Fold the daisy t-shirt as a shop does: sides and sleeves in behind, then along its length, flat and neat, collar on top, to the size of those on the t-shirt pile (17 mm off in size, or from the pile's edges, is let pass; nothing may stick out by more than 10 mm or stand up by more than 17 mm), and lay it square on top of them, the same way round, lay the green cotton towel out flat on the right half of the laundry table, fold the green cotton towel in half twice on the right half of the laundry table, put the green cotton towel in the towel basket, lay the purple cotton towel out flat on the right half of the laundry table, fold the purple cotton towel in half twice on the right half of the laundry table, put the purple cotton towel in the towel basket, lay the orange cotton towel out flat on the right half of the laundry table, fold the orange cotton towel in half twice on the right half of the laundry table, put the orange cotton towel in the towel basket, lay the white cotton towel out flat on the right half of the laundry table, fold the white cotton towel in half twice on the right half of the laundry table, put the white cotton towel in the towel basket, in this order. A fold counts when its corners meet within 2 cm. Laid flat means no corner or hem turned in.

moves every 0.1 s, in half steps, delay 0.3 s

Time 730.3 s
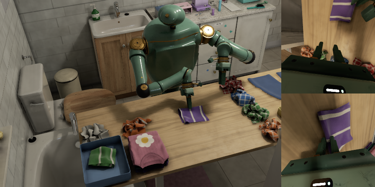C537 R555804599507585448511447416016e484764602 L602763602492586449490550586034e657755663

hold
hold
R500500500
hold
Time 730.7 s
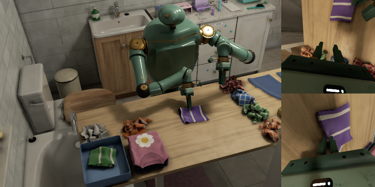C537 R555804599507585448511447416013e484764602 L602763602492586449490550586034e657755663

R500502500
hold
R498502501
R498502501
R498502501
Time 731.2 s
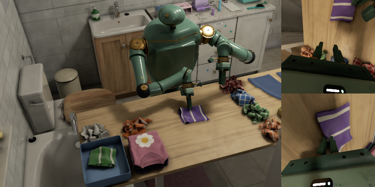C537 R555804599507585448511447416013e484764602 L602763602492586449490550586034e657755663

R500502500
hold
hold
R499500502
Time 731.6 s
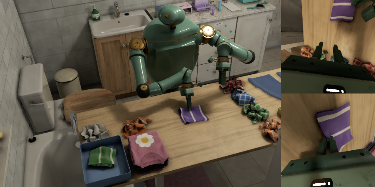C537 R555805599507585448511447416013e484765602 L602763602492586449490550586034e657755663

hold
hold
R500500500
hold
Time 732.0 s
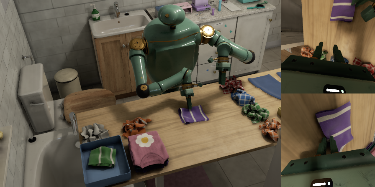C537 R555805599507585448511447416013e484765602 L602763602492586449490550586034e657755663

hold
hold
R500500500500500500496
R502502499
R502502499500500500505
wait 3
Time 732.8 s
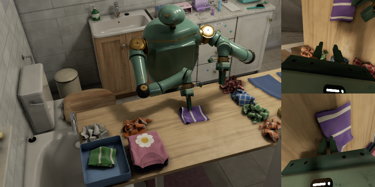C537 R555805599507585448511448416012e484765602 L602763602492586449490550586034e657755663

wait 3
R500498500
R499492498
R499486496
R499482496
R501480496
R501480496
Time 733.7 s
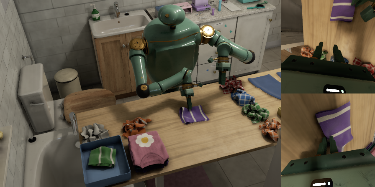C537 R555805599507585448511448416012e484765602 L602763602492586449490550586034e657755663

R501482496
R501482496
R500478494
R500472492504500501500e500486494
